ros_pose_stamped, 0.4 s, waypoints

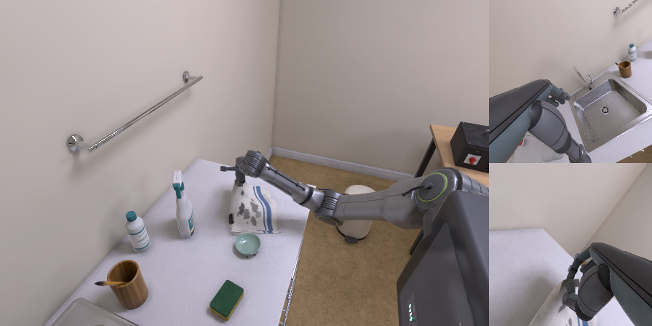R 680 -533 88, 17 -9 -98, 40 -90 15, 0, tips 21 44 127, 25 61 130, 8 53 75, -12 51 67, -26 49 60. L 444 406 512, 0 0 -100, -100 0 0, 114, tips 18 13 147, 25 -124 148, 5 -124 149, -15 -125 145, -33 -123 122. Camera 334 266 822, 30 -75 -59, -93 -37 -1
right_pose: {position: {x: 0.6798, y: -0.5327, z: 0.0883}, orientation: {x: 0.972, y: 0.211, z: 0.076, w: 0.063}}
right_gripper: {position: 0.0000}
right_thumb: {thumb_x: 0.0207, thumb_y: 0.0443, thumb_z: 0.1274}
right_index: {index_x: 0.0252, index_y: 0.0606, index_z: 0.1299}
right_middle: {middle_x: 0.0075, middle_y: 0.0532, middle_z: 0.0750}
right_ring: {ring_x: -0.0120, ring_y: 0.0512, ring_z: 0.0665}
right_little: {little_x: -0.0260, little_y: 0.0494, little_z: 0.0602}
left_pose: {position: {x: 0.4435, y: 0.4060, z: 0.5115}, orientation: {x: 0.707, y: -0.707, z: -0.001, w: 0.000}}
left_gripper: {position: 0.1142}
left_thumb: {thumb_x: 0.0179, thumb_y: 0.0126, thumb_z: 0.1470}
left_index: {index_x: 0.0251, index_y: -0.1241, index_z: 0.1484}
left_middle: {middle_x: 0.0048, middle_y: -0.1245, middle_z: 0.1491}
left_ring: {ring_x: -0.0149, ring_y: -0.1251, ring_z: 0.1447}
left_little: {little_x: -0.0334, little_y: -0.1230, little_z: 0.1224}

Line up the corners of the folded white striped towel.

right_pose: {position: {x: 0.7243, y: -0.5640, z: 0.0401}, orientation: {x: 0.970, y: 0.239, z: 0.031, w: -0.035}}
right_thumb: {thumb_x: 0.0219, thumb_y: 0.0526, thumb_z: 0.1239}
right_index: {index_x: 0.0248, index_y: 0.0519, index_z: 0.1244}
right_middle: {middle_x: 0.0075, middle_y: 0.0531, middle_z: 0.0753}
right_ring: {ring_x: -0.0122, ring_y: 0.0514, ring_z: 0.0667}
right_little: {little_x: -0.0255, little_y: 0.0493, little_z: 0.0605}
left_pose: {position: {x: 0.4434, y: 0.4061, z: 0.5115}, orientation: {x: 0.707, y: -0.707, z: -0.001, w: 0.000}}
